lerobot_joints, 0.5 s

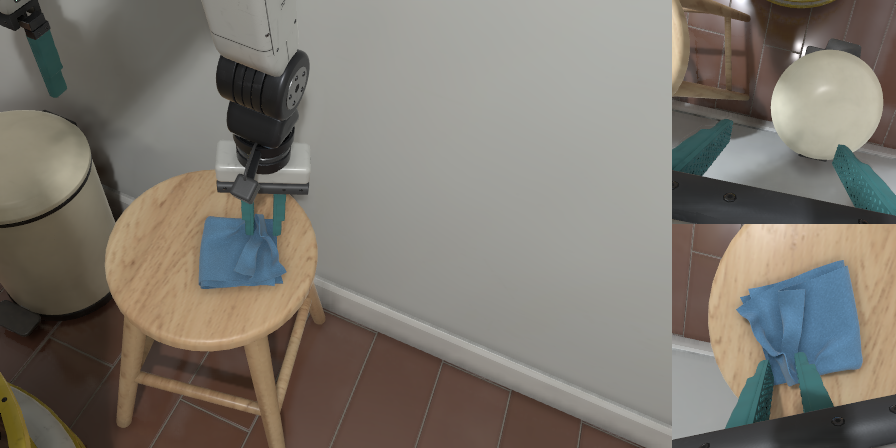R joints 19 85 -4 77 -19 14 -27, 578 -302 476, 0 0 -100, -43 90 0, 26. L joints -10 75 -7 91 -8 15 16, 591 75 578, 0 0 -100, 0 100 0, 110. Camera 175 -505 1114, 57 14 -81, 38 -92 11
{"right_j1.pos": 19.4, "right_j2.pos": 85.4, "right_j3.pos": -3.9, "right_j4.pos": 77.5, "right_j5.pos": -19.3, "right_j6.pos": 14.4, "right_j7.pos": -26.7, "right_grip.pos": 23, "left_j1.pos": -9.9, "left_j2.pos": 75.2, "left_j3.pos": -7.4, "left_j4.pos": 91.3, "left_j5.pos": -7.8, "left_j6.pos": 14.8, "left_j7.pos": 15.5, "left_grip.pos": 100}

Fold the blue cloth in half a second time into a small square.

{"right_j1.pos": 20.6, "right_j2.pos": 80.1, "right_j3.pos": -4.3, "right_j4.pos": 84.4, "right_j5.pos": -20.0, "right_j6.pos": 12.5, "right_j7.pos": -27.6, "right_grip.pos": 23, "left_j1.pos": -9.9, "left_j2.pos": 75.2, "left_j3.pos": -7.4, "left_j4.pos": 91.3, "left_j5.pos": -7.8, "left_j6.pos": 14.8, "left_j7.pos": 15.5, "left_grip.pos": 100}
